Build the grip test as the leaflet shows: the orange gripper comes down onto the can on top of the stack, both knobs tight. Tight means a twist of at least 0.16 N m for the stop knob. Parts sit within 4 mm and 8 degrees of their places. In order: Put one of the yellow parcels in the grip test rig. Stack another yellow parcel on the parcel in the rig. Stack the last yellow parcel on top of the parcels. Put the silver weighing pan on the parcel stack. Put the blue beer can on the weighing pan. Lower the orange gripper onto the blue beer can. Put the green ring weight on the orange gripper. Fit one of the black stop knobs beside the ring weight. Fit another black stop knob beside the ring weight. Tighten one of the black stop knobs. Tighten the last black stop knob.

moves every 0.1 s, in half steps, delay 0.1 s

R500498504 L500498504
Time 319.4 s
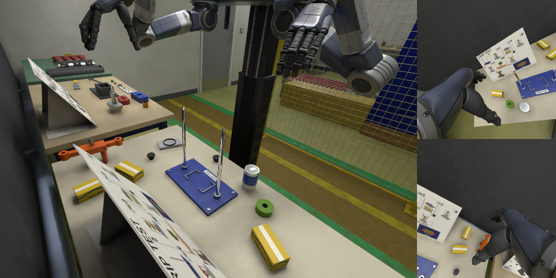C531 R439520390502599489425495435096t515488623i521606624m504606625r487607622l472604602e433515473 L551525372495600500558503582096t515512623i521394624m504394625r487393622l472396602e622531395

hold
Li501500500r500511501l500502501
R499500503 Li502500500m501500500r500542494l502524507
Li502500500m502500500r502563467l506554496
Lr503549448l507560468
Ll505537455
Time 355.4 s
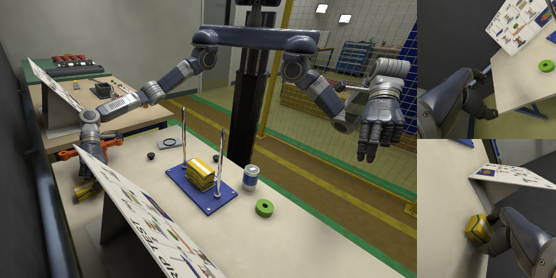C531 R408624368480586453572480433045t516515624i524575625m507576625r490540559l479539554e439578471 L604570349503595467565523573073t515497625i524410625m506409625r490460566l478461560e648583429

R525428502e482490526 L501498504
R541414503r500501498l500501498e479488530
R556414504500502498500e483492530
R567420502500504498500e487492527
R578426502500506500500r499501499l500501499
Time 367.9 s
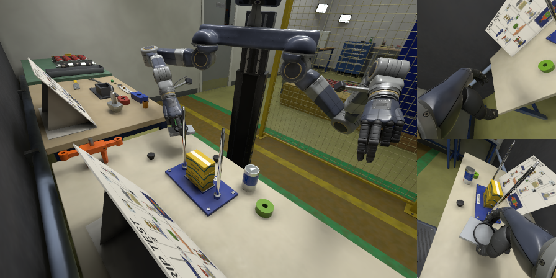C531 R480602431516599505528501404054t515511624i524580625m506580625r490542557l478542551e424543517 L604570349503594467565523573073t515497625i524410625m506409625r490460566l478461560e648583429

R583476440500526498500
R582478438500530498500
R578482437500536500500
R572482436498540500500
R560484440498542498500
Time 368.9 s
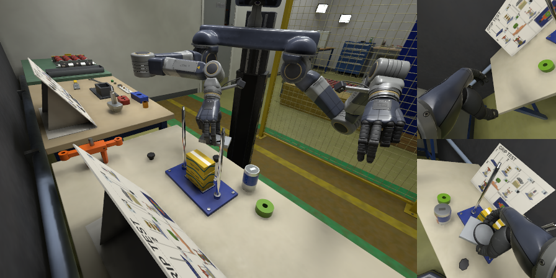C531 R511592397516598493460500408054t515511624i524580626m506580625r490542556l478542550e440542451 L604570349503595467565523573073t515497625i524410625m506409625r490460566l478461560e648583428

R471478454500542500500
R459482455500542500500
R451502456500538500500e512496488
R450522460500532500500e505506495
R465536476498518500500e502518500
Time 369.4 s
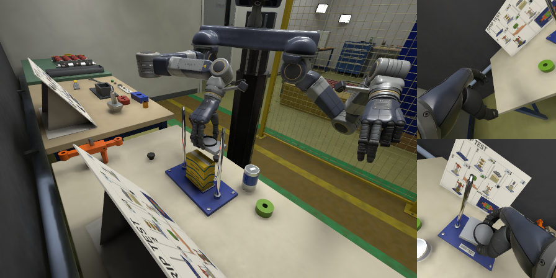C531 R501590383512599488429500430054t515511624i524580626m506580625r490542556l478542550e445542446 L604570349503595467565523573073t515497625i524410625m506409625r490460566l478461560e648583429

R484538493e498520502
R494522501
R499506504
hold
hold
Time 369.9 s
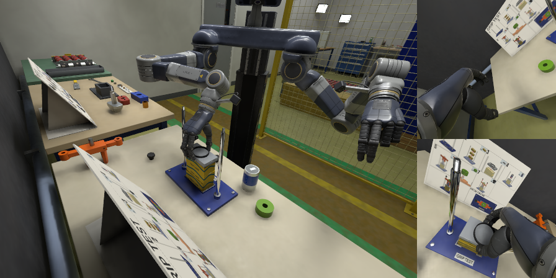C531 R498597381511598487425500434054t515511624i524580626m506580625r490542556l478542550e445545447 L604570349503595467565523573073t515497625i524410625m506409625r490460566l478461560e648583429

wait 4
R498498502
hold
hold
R499502504
R497506505498502498500
R497508505495504497500
R499508504
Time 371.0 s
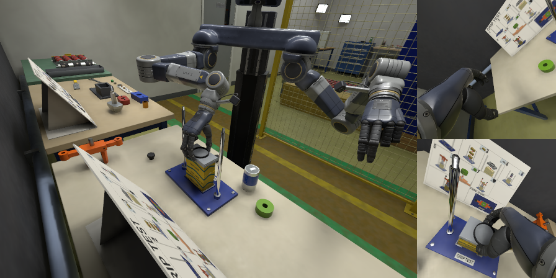C531 R497598381512598485424499435054t515511624i524580626m506580625r490542556l478542550e444546448 L604570349503595467565523573073t515497625i524410625m506409625r490460566l478461560e648583429

R499508504
R498508502
R498510502
R500510502
R500506502
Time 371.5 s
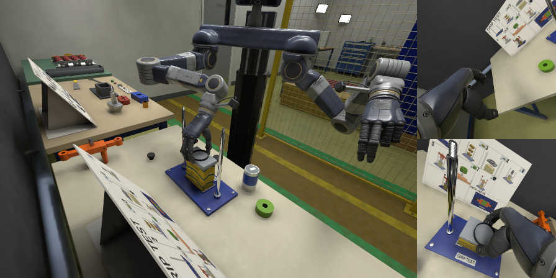C531 R497601381512598485424499435054t515511624i524580626m506580625r490542556l478542550e444548448 L604570349503595467565523573073t515497625i524410625m506409625r490460566l478461560e648583429

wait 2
Rt501512499i500494499m499494499
Rt500499500i500499500m500499500
Rt500499500i500502500m500501500
Rt500498500i500503500m500503500
Rt500497500i500504500m500504500
Rt500495500i500506500m500506500r500499502l500499501
R498500502t500497500r500497503l501498505
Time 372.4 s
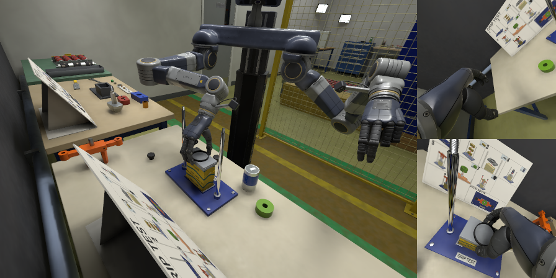C531 R498601381512598485424499435064t515506624i524585625m506585625r490542556l478542551e444548448 L604570349503595467565523573073t515497625i524410625m506409625r490460566l478461560e648583429

Rt500499500r500499506l500499504
R498490502t500497500i500505500m500505500r500499504l501498504 L491502506500504498500t500502500i500498500m500498500
R498472500r500500503l500499504 L476508514500512498500
R493450495498500502500r500500502l501499504e498468498 L458518524502518498500i500498500
R483430487r500500502e496460501 L439526531502522498500
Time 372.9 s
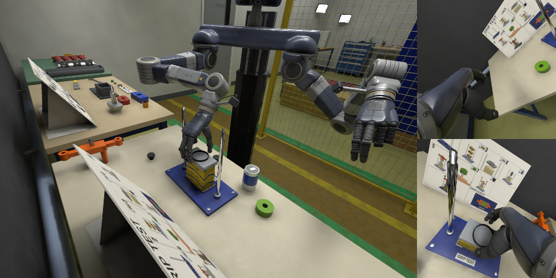C531 R497596381512598484424499435075t515502624i524592626m506592625r490540563l479539558e444545448 L599572352501595468571522567076t514499625i524408625m506408625r490460566l478461560e646584429

R468424479494498509500r500500502e495456505 L426532538502524500500
R447430475487498519500r500500502l500500501e486454515 L418536543502526500500
R428446485484498523500t500503500i500499500m500499500e475464529 L414536544502528500500e478524502
R413462504484498523500t500509500i500497500m500496500r500501500l500500499e460476548 L413536544502528500500e476520502
R408478521486496521500t500503500i500499500m500498500r500500501l500501500e451484564 L413536544500528500500e474522501
